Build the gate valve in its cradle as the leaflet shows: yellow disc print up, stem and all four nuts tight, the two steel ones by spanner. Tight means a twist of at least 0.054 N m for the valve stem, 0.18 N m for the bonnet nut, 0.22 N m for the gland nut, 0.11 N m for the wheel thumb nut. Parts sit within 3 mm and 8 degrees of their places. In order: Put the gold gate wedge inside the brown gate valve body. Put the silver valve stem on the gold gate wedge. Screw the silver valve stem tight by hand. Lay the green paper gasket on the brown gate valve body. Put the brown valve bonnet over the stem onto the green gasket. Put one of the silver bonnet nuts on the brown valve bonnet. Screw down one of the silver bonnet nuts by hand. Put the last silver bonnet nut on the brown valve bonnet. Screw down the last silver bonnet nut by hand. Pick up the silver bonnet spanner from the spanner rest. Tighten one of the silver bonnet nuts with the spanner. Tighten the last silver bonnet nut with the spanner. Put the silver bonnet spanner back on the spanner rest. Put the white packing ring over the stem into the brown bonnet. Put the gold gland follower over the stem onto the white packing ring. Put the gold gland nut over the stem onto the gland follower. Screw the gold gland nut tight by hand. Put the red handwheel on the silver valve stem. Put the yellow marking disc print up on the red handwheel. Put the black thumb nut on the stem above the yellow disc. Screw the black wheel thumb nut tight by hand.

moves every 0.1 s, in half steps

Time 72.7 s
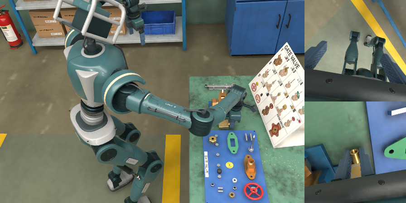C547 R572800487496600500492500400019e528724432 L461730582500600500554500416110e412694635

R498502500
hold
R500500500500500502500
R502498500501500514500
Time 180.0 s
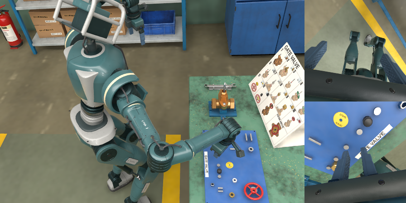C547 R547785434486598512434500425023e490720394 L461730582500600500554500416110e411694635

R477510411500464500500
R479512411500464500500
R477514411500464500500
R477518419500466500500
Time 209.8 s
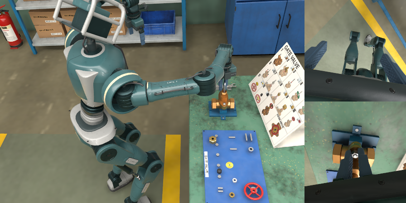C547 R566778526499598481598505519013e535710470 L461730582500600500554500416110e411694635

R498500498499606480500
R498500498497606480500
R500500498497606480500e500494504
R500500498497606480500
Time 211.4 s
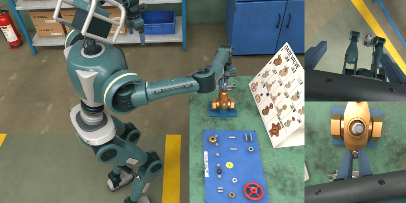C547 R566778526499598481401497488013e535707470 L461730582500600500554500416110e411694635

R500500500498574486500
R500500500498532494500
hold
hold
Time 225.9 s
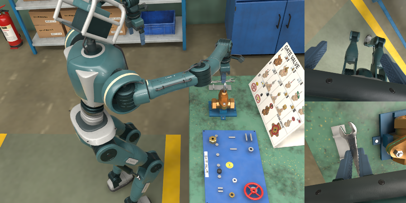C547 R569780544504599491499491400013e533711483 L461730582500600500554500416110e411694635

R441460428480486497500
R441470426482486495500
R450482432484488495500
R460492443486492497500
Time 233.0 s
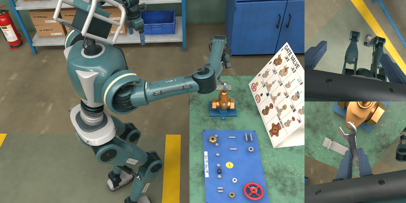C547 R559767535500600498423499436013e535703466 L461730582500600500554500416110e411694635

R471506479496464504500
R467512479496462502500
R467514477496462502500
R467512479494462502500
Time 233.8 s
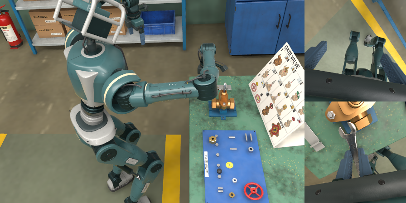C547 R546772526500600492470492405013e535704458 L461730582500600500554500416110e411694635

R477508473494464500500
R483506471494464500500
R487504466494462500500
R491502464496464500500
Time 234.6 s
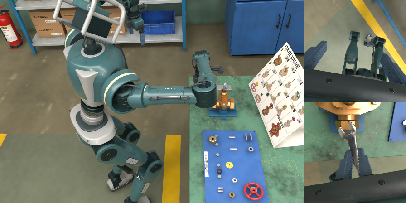C547 R542773513507599486517485403013e533703448 L461730582500600500554500416110e411693635

R505498466496468498500
R509496464496464498500
R515494465496462498500
R519492467496462498500
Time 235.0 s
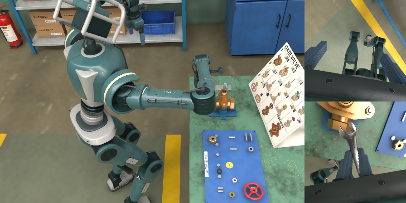C547 R544772505513598487543482411013e531703440 L461730582500600500554500416110e411694635

R521492467496464496500
R523492469496464496500
R527492471496462496500
R531492471498462496500
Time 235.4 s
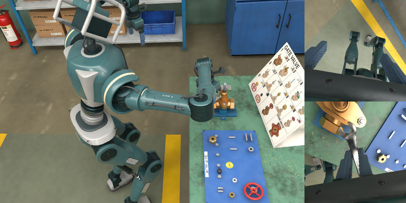C547 R550771499519597489565479427013e528704433 L461730582500600500554500416110e411693635

R531490473498462496500
R529490475498462494500
R527490475498464494500e481498467
R527494473498464496500
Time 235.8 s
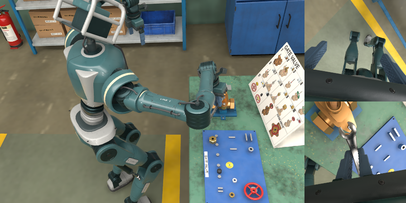C547 R556769493525597494582475449013e524704425 L461730582500600500554500416110e411694635

R525510477498468496500
R519526483500476496500
R510532492500488498500
R502528498
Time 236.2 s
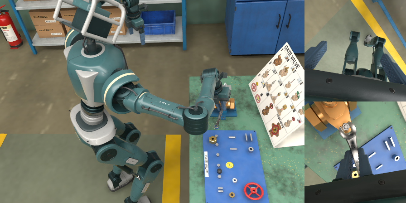C547 R560774490528596497588473461013e522707421 L461730582500600500554500416110e411694635

R500516500
hold
hold
R500502500500500502500
R500506500
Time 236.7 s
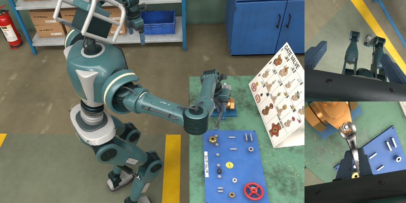C547 R560776490527596497588474461013e522707421 L461730582500600500554500416110e411694635

R500508502
hold
R502502500
R504502500
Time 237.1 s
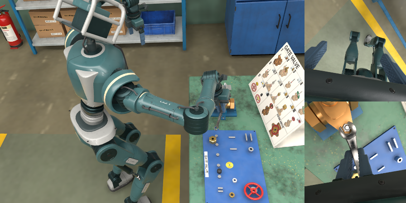C547 R560777490527596497588474461013e523708422 L461730582500600500554500416110e411694635

R506502500
R506502500
R504502498
hold
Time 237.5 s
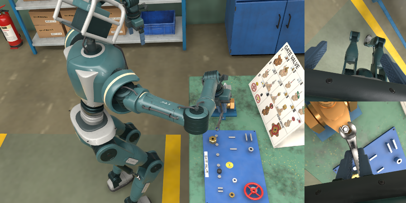C547 R561777491527596497589474461013e523708422 L461730582500600500554500416110e411694635

hold
R502494500
R500488500
R496488500494502502500
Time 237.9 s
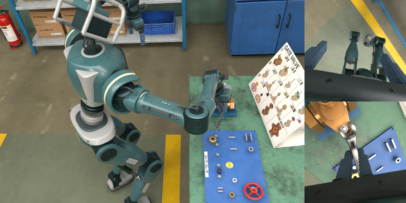C547 R561776490527596496588474461013e523707422 L461730582500600500554500416110e411694635

R490494500490502504500
R494496502
hold
hold
hold
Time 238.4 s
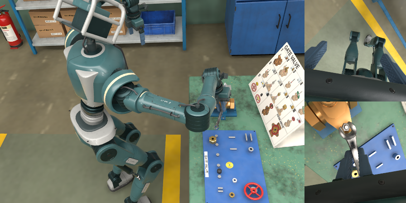C547 R560775490525597493589474462013e524707424 L461730582500600500554500416110e411694635

hold
hold
R498504500498502500500
R498508502
R498508502
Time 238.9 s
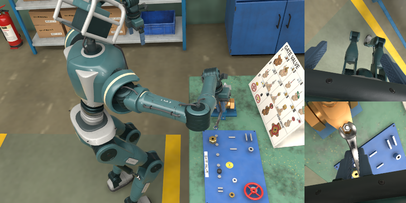C547 R560776491525596491588474461013e524707425 L461730582500600500554500416110e411694635

R500506500
hold
R504502498
R506502500
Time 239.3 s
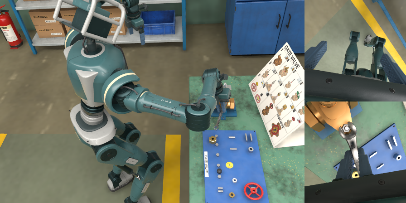C547 R560777491525596492588474461013e524707425 L461730582500600500554500416110e411694635

R506502500
hold
hold
hold
R504500498502502510500
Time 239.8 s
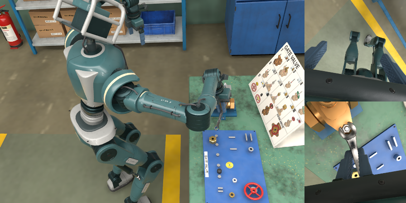C547 R560777491524597492589474462013e524707425 L461730582500600500554500416110e411694635

R502498498505502522500
R502498500505502526500
R502498500503502526500
R504498500503502526500
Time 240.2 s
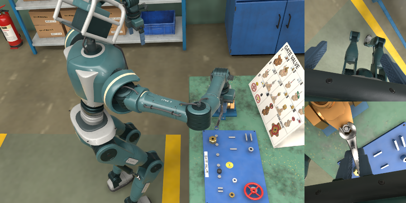C547 R560777490506600494592492461013e525707426 L461730582500600500554500416110e411694635

R504500500503502524500
R502500500502502514500
R498502500
R498504500500500500500e500492502
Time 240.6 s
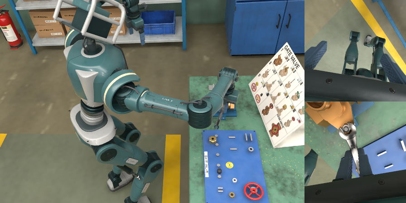C547 R560777490494600496592504460013e526708428 L461730582500600500554500416110e411694635

R498506500e502492506
Re502500504
hold
hold
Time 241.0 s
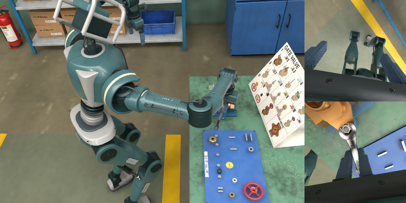C547 R560778490494600496592504460013e526707429 L461730582500600500554500416110e411694635

hold
R494500502500514500500
R488500506500528500500
R486500508500534500500
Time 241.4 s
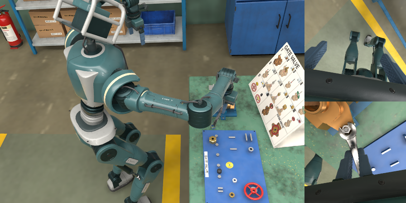C547 R558778491494600497585503448013e526707428 L461730582500600500554500416110e411694635

R486500508500534502500
R486502508500534502500
R486502510500534502500
R488500510500534500500
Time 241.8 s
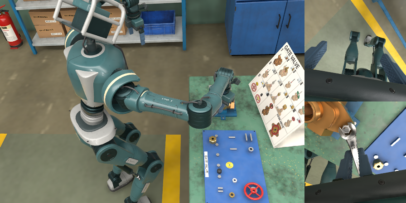C547 R556778493493600498569504428013e526707428 L461730582500600500554500416110e411694635

R488500512500532500500
R488500512500532502500
R488498512500534502500
R491498514500534500500e502492506
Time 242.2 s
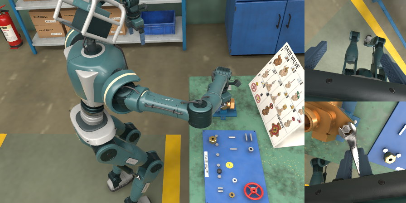C547 R554778496493600500548503412013e526707429 L461730582500600500554500416110e411694635

R491498514500532500500
R493498514502532500500
R493498516502532500500
R495498516502534500500
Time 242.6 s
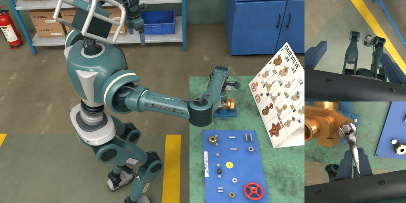C547 R552778499493600502524503403013e527706430 L461730582500600500554500416110e411694635

R497498516500534500500
R497498514500532500500
R499498514502532500500
R501500516502534500500
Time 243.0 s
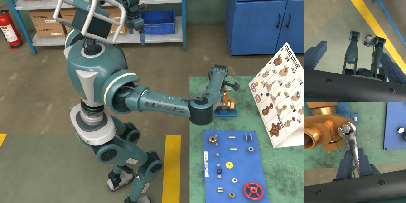C547 R552778501494600503503503400013e528706431 L461730582500600500554500416110e411694635

R501500516502536500500
R503500516500536500500
R503500516500532500500e504490512
R502500512502520500500e502494506
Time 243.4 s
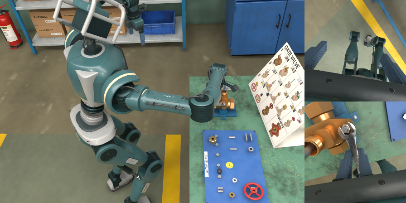C547 R552778504495600504477503403013e529706433 L461730582500600500554500416110e411694635

R502500506502508500500e500498500
hold
hold
R502500500502494500500
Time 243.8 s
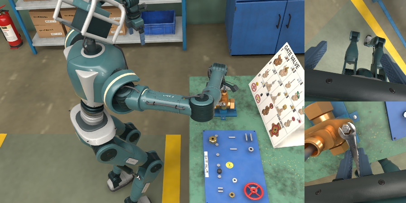C547 R552778505495600505475503403013e529705434 L461730582500600500554500416110e411694635

R502496498502488500500
R500480498
R496462500500494500500
R480460507498496498500
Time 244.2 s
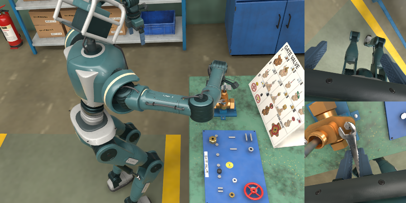C547 R551773505495600505481504402013e528704433 L461730582500600500554500416110e411694635

R465474515498496498500
R453508534498494498500
R454536556498494498500
R473534579498496498500
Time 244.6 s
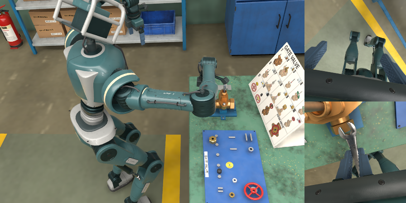C547 R542776514497600503484502401013e530704438 L461730582500600500554500416110e411694635

R496514598500496500500e527492597
R520504603500496500500
R538504601498496498500
R553508590498496496500
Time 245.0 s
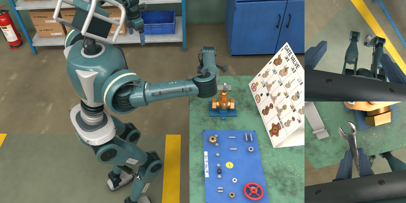C547 R547777536497600501487501401013e535703460 L461730582500600500554500416110e411694635

R569512580500494496500
R584516563
R596520551500496498500
R591524539500496496500
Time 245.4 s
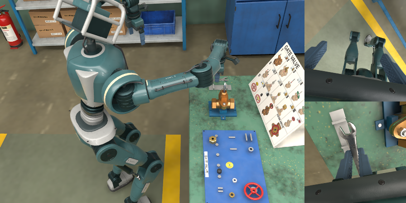C547 R564781549498600501490500400013e534709480 L461730582500600500554500416110e411694635

R581526531500496496500
R561538520
R532558507
R514560499
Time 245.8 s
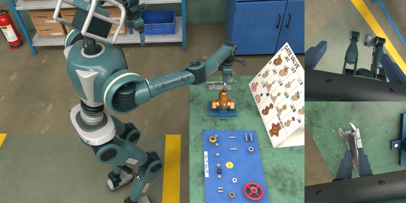C547 R574791553499600500492500400013e529719495 L461730582500600500554500416110e411694635

R508544496
R504528498
R502520498
R500514498
